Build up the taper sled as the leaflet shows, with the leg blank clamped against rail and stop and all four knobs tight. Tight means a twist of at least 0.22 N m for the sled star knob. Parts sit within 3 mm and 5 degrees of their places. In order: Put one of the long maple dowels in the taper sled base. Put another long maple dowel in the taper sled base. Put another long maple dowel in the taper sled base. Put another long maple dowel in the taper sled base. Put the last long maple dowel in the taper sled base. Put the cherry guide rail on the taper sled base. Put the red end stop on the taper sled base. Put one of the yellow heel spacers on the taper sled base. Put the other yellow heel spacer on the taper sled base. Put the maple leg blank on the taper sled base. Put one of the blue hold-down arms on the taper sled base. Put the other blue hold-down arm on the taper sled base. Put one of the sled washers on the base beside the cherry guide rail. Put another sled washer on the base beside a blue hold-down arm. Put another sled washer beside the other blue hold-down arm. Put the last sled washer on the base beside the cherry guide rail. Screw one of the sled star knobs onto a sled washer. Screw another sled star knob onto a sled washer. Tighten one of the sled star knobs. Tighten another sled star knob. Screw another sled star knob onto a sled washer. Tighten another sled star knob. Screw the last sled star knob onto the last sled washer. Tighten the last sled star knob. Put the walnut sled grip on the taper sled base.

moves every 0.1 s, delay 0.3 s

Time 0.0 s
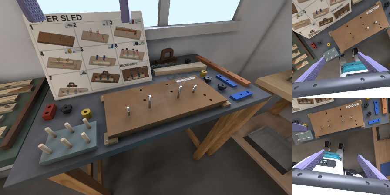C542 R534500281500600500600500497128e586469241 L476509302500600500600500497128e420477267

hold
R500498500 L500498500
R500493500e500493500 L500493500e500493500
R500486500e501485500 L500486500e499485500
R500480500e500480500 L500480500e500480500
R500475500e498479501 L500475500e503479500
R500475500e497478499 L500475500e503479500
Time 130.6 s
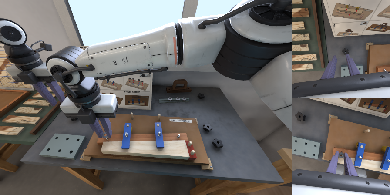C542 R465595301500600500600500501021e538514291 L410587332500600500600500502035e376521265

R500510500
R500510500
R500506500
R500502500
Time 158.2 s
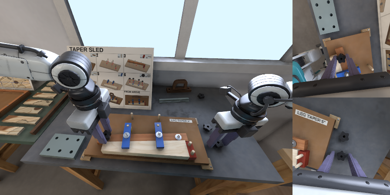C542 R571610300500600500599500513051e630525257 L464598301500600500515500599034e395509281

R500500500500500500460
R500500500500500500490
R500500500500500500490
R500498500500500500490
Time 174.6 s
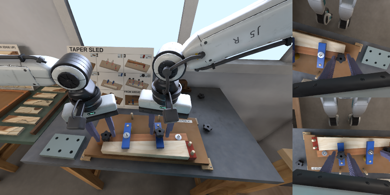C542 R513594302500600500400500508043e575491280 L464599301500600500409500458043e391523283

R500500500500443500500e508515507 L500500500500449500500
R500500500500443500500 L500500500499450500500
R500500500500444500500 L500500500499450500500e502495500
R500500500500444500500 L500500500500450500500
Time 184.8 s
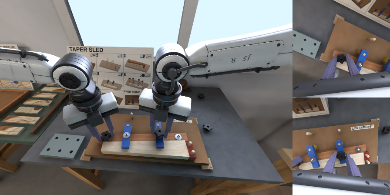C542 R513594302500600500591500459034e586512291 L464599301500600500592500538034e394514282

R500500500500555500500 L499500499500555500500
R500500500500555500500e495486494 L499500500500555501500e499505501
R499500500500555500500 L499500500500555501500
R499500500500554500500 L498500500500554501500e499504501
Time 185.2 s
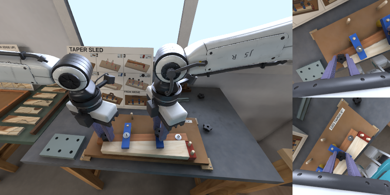C542 R513594302500600500531500405034e585507289 L464599301500600500590500457034e393517283

R499500500500554500500 L498500500500554501500
R499500500500555500500e492484492 L498500500500555501500
R500500501500555500500 L498500500500555501500e499504501
R500500501500555500500 L498500501500555500500
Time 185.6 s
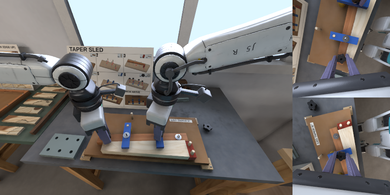C542 R513594302500600500450500413034e582501287 L465599301500600500529500404034e392520283

R500500501500555500500 L498500501501555500500e500503500
R500500501500554500500 L498500501501554500500
R500500501500554500500 L498500501501554500500
R500500501501555500500e485482487 L498500501501555500500e499504500
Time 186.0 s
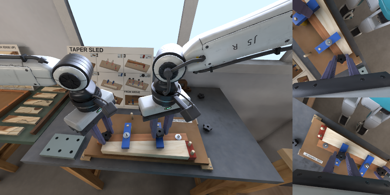C542 R513595302500600500402500480034e578495283 L465599301501600500447500415034e392523284

R500500501501555500500 L499500502501555500500
R500500501500554500500 L499500502501555500500
R500500501500554500500 L499500502501554500500e499503500
R500500500501555500500 L499500502501554500500
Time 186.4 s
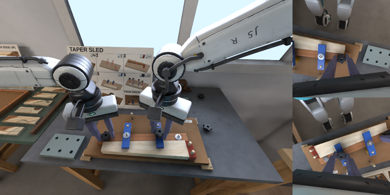C542 R513595302500600500419500559034e572488279 L464599301500600499402500482034e392524284

R500500500500555499500 L500500501501555500500
R500500500500550499500 L500500501501551500500e499504500
R500500500500531499500 L500500501500532500500
hold
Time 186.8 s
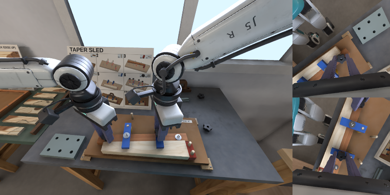C542 R513595302500600500490500600034e565481273 L464599301500600500421500561034e391527284

hold
hold
R500499500500500500514 L500500501500500499514
R500499500500500500509 L500500501500500499509
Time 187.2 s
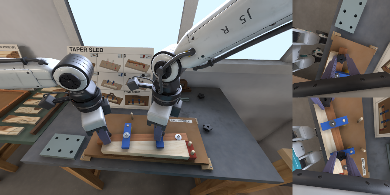C542 R513595302500600500538500592034e559478268 L464599301500600500459500591034e391528285

hold
hold
L500500500500500500500
hold
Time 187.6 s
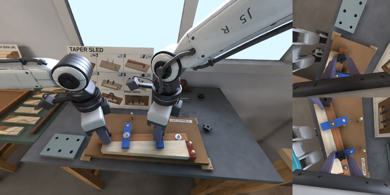C542 R513594302500600500538500592048e559478268 L464599301500600500459500591045e391528284

R500501500500487500500 L500500499500487500500
R500501500500465500500 L500500500500465500500e502496500
R500500500500451500500 L500500500500451500500
R500500500500446500500 L500500500500446500500e501493499
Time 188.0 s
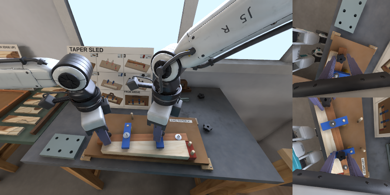C542 R513594302500600500536500593043e559478268 L464599301500600500456500590043e391528284

R500500500500445500500 L500500500500445500500
R501500500501446500500 L500500500500445500500
R501500501501446500500 L500500500500445500500
R500500500500446500500 L500500500500446500500e501494499
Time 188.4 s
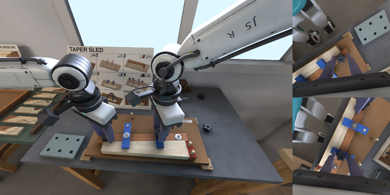C542 R513595302500600500463500593043e566482274 L464599301500600500407500537043e391526284

R500500500500446500500e512516511 L500500500500446500500
R500500500500445500500 L500500500500445500500
R500500500500445500500 L500500500500445500500
R500501500500446500500 L500500500500446500500e500495499
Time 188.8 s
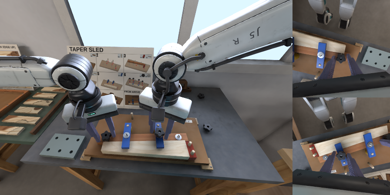C542 R513594302500600500406500535043e575489280 L464599301500600500410500456043e391524284

R500500500500446500500 L500500500500446500500
R500500499500446500500e507513507 L500500500499445500500e502494499
R500500500500445500500 L500500500499445500500
R500500500500445500500 L500500500500445500500
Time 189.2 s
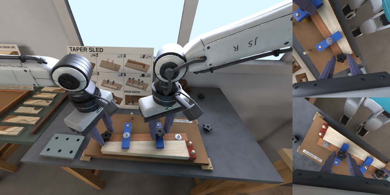C542 R513595302500600500411500454043e580497284 L464599301500600501472501404043e392522283

R500500500500446500500 L500500500500445500500e502494499
R500501500500446500500 L500500500500446500500
R500500500500445500500e503511504 L500500500500446500500
R500500500500445500500 L500500500500445500500e501493498
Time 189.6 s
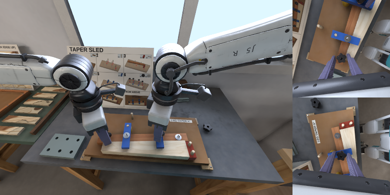C542 R513594302500600500475500403043e583504287 L464599301500600500554500416043e392520283

R500500500500446500500 L500500500500445500500
R500500500500446500500 L500500500500446500500
R500500500500445499500e501510504 L501500500500446499500e501492498
R500501500500445499500 L500500500500445499500
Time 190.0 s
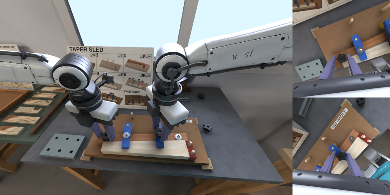C542 R513594302500600500556500417043e585509289 L464599301500600500599500483043e393517283

R500500500500458500460 L500499500500458500460
R500500500500480500460 L500500500500480500460
R500500500500495500460 L500500500500495500460
L499500499500500500460
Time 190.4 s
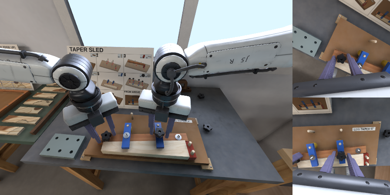C542 R513595302500600500599500483043e586514291 L464599301500600500580500560043e394514282

R500500500500501500465 L500500500500500500490
L500500500500500500490
R500500500500512500500 L500500500500514500490
R500500500500534500500e498491498 L500500500500537500500e499503500
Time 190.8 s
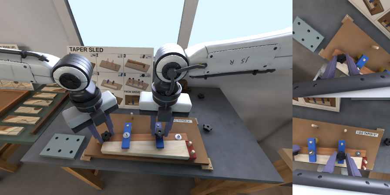C542 R513594302500600500600500493034e587515292 L464599301500600500574500568034e394514282

R500500500500548500500 L500500500500551500500
R500500500500552500500 L500500500500556500500
R500500500500553500500e497488496 L499500499500557500500e498506501
R500500500500553500500 L499500499500557500500
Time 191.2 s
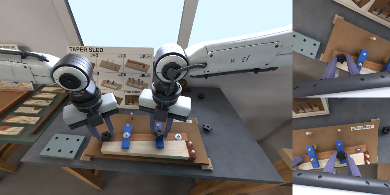C542 R513594302500600500592500460034e586514291 L464599301500600500593500537034e394514282

R500500500500553500500 L499500499500557500500
R500500500500553500500e496487495 L499500500500557500500e499505500
R500500500500553500500 L499500500500557500500
R499500500500553500500 L498500500500556500500
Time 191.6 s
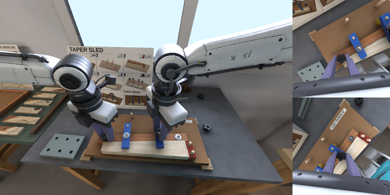C542 R513595302500600500534500406034e585509290 L464599301500600500588500453034e393518283

R499500500500552500500e494486494 L498500500500556500500e498505500
R499500500500552500500 L498500500500557500500
R500500500500553500500 L498500500500557500500
R500500501500553500500 L498500501501557500500e499504500
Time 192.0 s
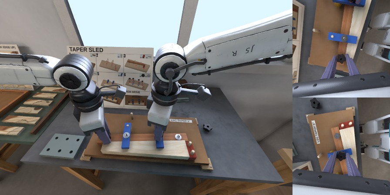C542 R513595302500600500456500410034e583504287 L465599301500600500521500402034e392520283

R500500501500553500500 L498500501501557500500
R500500501500553500500e489483490 L498500501501557500500
R500500501500553500500 L498500501501556500500
R500500501500553500500 L499500501501556500500e499503500
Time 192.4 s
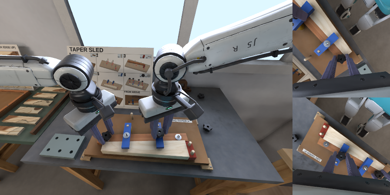C542 R513595302500600500405500470034e580498285 L465599301500600500438500421034e392523284

R500500501500553500500 L499500501500557500500
R500500501500553500500 L499500502500557500500
R500500501500541500500 L499500502500544500500e500502500
R500500501500520500500 L499500501500522500500
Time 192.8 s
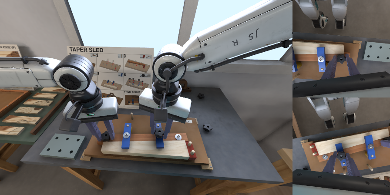C542 R513595302500600500412500548034e575490280 L464600301500600500400500495034e392525284

hold
R500500500501503499500
hold
R500500500500502500500
